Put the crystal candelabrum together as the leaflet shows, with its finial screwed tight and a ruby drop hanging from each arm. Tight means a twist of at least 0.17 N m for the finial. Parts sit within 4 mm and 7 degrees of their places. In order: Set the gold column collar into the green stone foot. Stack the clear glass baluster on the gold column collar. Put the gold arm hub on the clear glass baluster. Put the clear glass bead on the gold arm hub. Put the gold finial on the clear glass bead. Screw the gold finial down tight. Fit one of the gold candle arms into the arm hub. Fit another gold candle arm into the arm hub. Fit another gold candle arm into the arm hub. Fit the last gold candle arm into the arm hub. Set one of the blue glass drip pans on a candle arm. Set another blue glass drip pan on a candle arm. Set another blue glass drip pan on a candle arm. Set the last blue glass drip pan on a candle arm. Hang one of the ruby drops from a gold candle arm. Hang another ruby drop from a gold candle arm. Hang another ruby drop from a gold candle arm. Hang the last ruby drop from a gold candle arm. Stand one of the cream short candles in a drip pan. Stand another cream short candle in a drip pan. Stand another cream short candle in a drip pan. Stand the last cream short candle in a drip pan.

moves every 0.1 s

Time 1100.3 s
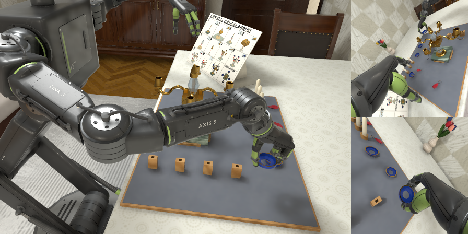C533 R562624388500600500594500534048t515515624i524579625m506577625r489543556l478542551e468580352 L511581528510599486435517574096t515512623i524394624m506394626r490460566l478461560e426560584

R478475508500493501500
R477477509500492500500
R477477511500492500500
R477478512501492501500
R477479513501492501500e495487491
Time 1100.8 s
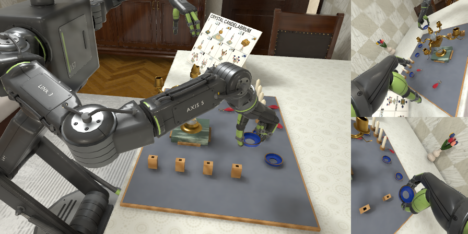C533 R551610394500600499588500547048t515515624i524579625m506577625r489543556l478542551e464576345 L511581528510599486435517574096t515512623i524394624m506394626r490460566l478461560e426560584

R476479513500492500500
R475479513500492500500
R475479513501491500500
R475480514500491501500
R475482515500491501500
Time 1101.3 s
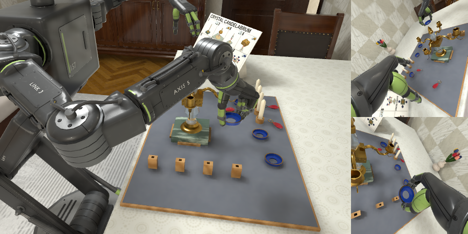C533 R538599402500600499579500561048t515515624i524579625m506577625r489543556l478542551e461571341 L511581528510599486435517574096t515512623i524394624m506394626r490460566l478461560e426560584

R476484517500491500500
R476487517500491500500
R475489518501491500500
R475492519501491501500
R475495520500491501500
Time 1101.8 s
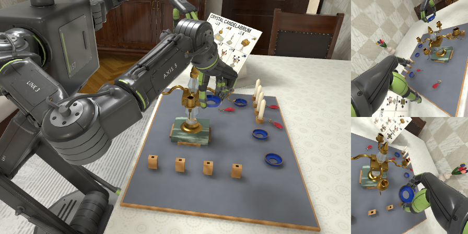C533 R525592412500600500568500573048t515515624i524579625m506577625r489543556l478542551e461570340 L511581528510599486435517574096t515512623i524394624m506394626r490460566l478461560e427560584

R476499521500492500500e503494503
R478502521500493500500 Le502500500
R480505518500495500500
R483508515500496501500
R488505511
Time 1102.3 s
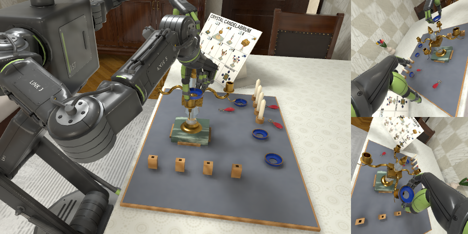C533 R514593423500600499559501581048t515515624i524579625m506577625r489543556l478542551e462570342 L511581528510599486435517574096t515512623i524394624m506394626r490460566l478461560e427560584

R493505507501499500500
R497503503
hold
hold
R498501499
R498501500
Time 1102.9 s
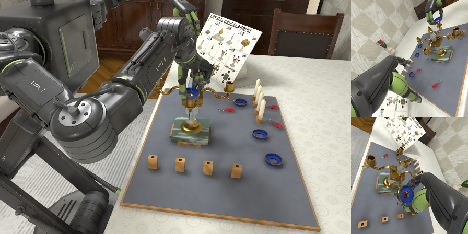C533 R512594425500600500558500581048t515515624i524579625m506577625r489543556l478542551e462571342 L511581528510599486435517574096t515512623i524394624m506394626r490460566l478461560e427560584

R499502500
R499503500
R499503499
R498503499
hold
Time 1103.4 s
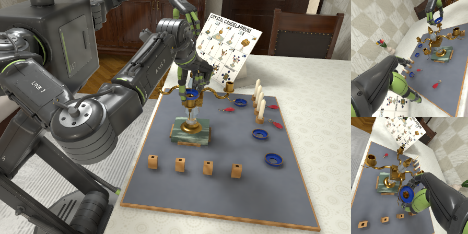C533 R512595425500600500558500581048t515515624i524579625m506577625r489543556l478542551e462572342 L511581528510599486435517574096t515512623i524394624m506394626r490460566l478461560e427560584

hold
hold
R500501499
hold
R500501498
hold
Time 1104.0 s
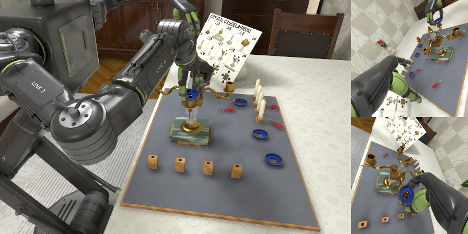C533 R513595425500600500558500581048t515515624i524579625m506577625r489543556l478542551e462572342 L511581528510599486435517574096t515512623i524394624m506394626r490460566l478461560e427560584

R499502499
R499503500
R499503499
R499503499
R499504499
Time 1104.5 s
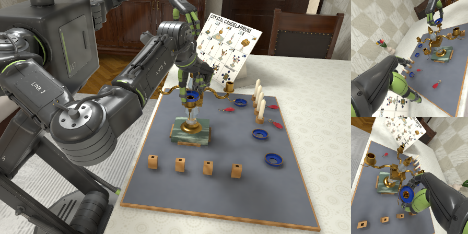C533 R513596425500600500558500581048t515515624i524579625m506577625r489543556l478542551e462572342 L511581528510599486435517574096t515512623i524394624m506394626r490460566l478461560e427560584

Rt502515498i498491499r500501500
R499502499
hold
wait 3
R499501499
R499502500
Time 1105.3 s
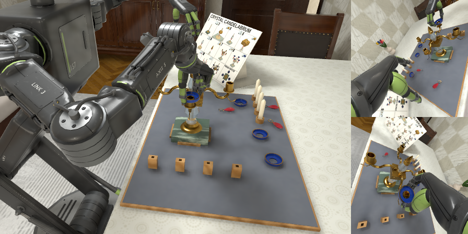C533 R513597425500600500558500581048t516515624i523579625m506577625r490543556l478542551e462573342 L511581528510599486435517574096t515512623i524394624m506394626r490460566l478461560e427560584

R499504500e501494500
R499505499
R499505499t500515498
R498506499
R498506499
